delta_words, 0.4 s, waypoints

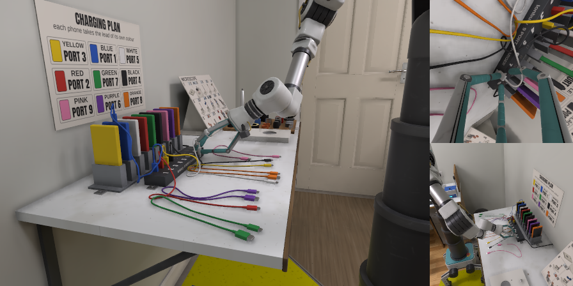R -48 249 887, -75 62 24, -59 -78 19, 27, tips 0 -7 198, 23 13 200, -23 13 199. Base. Camera 286, 0 25 97, 100 2 0

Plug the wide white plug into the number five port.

R left 2 up 1 away 1 tipaway 0 close 2t500504501i500500500m500500500 B500500500
